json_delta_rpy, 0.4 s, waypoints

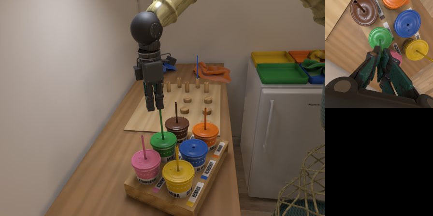R 754 215 1076, 0 0 -100, -47 88 0, 5. Camera 555 854 1438, 23 -84 -49, -97 -22 -8

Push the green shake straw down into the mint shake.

{"arm": {"position": {"x": 0.3, "y": -0.1, "z": -10.4}, "grip": 0.00}}
